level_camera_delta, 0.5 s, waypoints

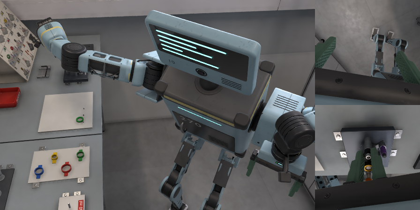R -452 864 1286, 21 98 4, -34 3 94, 14. L 340 707 484, 0 100 0, -85 0 53, 110. Base. Camera 951, 2 66 75, 100 -3 0

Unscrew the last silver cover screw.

R500500503513561503486 L500500500 B500500500
